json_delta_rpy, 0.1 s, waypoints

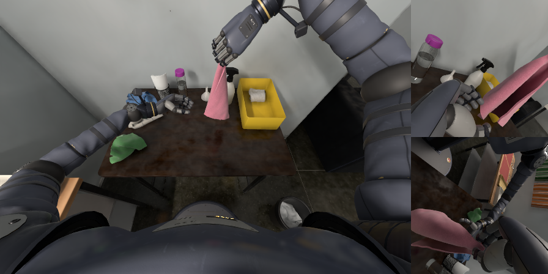R 573 -57 1063, 52 41 -75, -80 55 -25, 0, tips 17 44 122, 21 59 126, 4 54 124, -12 52 122, -28 54 110. L 551 74 867, -20 -95 -25, -98 20 0, 36, tips 15 -21 125, 21 -72 126, 4 -72 125, -13 -73 122, -27 -75 109. Base. Head 0 57. Camera 120 0 1300, 54 0 -84, 0 -100 0

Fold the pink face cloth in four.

{"right": {"position": {"x": 2.7, "y": 0.7, "z": 0.1}, "rotation": {"roll": 0.0, "pitch": 0.0, "yaw": 4.9}, "thumb": {"thumb_x": -0.8, "thumb_y": 6.9, "thumb_z": -2.7}, "index": {"index_x": -0.6, "index_y": -7.6, "index_z": -3.3}, "middle": {"middle_x": 0.2, "middle_y": -1.5, "middle_z": -0.8}, "ring": {"ring_x": 0.0, "ring_y": 0.4, "ring_z": 0.0}, "little": {"little_x": 0.1, "little_y": 0.0, "little_z": 0.0}}, "left": {"position": {"x": -2.2, "y": -0.6, "z": -1.8}, "rotation": {"roll": -0.5, "pitch": -0.4, "yaw": 0.0}, "thumb": {"thumb_x": 0.0, "thumb_y": 0.3, "thumb_z": 0.0}, "index": {"index_x": 0.1, "index_y": -0.4, "index_z": -0.7}, "middle": {"middle_x": 0.0, "middle_y": -0.5, "middle_z": -0.4}, "ring": {"ring_x": 0.0, "ring_y": 0.1, "ring_z": 0.0}, "little": {"little_x": 0.1, "little_y": 0.2, "little_z": 0.0}}, "head": {"pan": -0.5, "tilt": -0.2}}
